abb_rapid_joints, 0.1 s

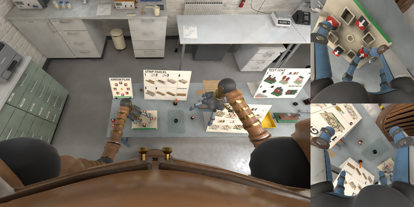R joints -83 -41 72 123 40 -104 -63, 461 -365 296, 0 0 -100, 0 100 0, 195, tips 0 -110 179, 109 0 179, 0 109 179, -109 0 179. L joints -31 -6 23 90 11 -84 6, 488 159 50, -1 -15 -99, -100 1 0, 18, tips 0 19 178, 116 0 177, 0 -19 178, -116 0 177. Torso joints 741. Base. Head 0 63. Camera 98 -2 1105, 45 0 -89, 0 -100 0
T_ROB_R: MoveAbsJ [-82.8,-41.2,72.0,122.8,40.2,-103.6,-62.5], vmax, fine, tool0;
T_ROB_R: g_MoveTo 195.4;
T_ROB_R: Set_thumb [0.0,-109.6,178.9];
T_ROB_R: Set_index [109.4,-0.1,179.0];
T_ROB_R: Set_middle [0.0,109.4,179.0];
T_ROB_R: Set_ring [-109.4,-0.1,179.0];
T_ROB_L: MoveAbsJ [-30.5,-5.7,22.6,89.9,11.2,-83.8,6.3], vmax, fine, tool0;
T_ROB_L: g_MoveTo 17.8;
T_ROB_L: Set_thumb [0.0,18.5,177.8];
T_ROB_L: Set_index [116.2,0.1,176.6];
T_ROB_L: Set_middle [-0.5,-18.9,178.5];
T_ROB_L: Set_ring [-115.6,0.0,177.1];
Set_torso [741.0];
Set_base [0.0,0.0,0.0];
Set_head [-0.1,63.0];

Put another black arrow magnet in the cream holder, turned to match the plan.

T_ROB_L: MoveAbsJ [-30.5,-5.7,22.6,89.5,11.2,-83.3,6.3], vmax, fine, tool0;
T_ROB_L: g_MoveTo 3.1;
T_ROB_L: Set_thumb [0.0,-7.4,160.8];
T_ROB_L: Set_index [116.2,0.1,176.7];
T_ROB_L: Set_middle [0.3,20.1,149.5];
T_ROB_L: Set_ring [-115.5,0.0,177.2];
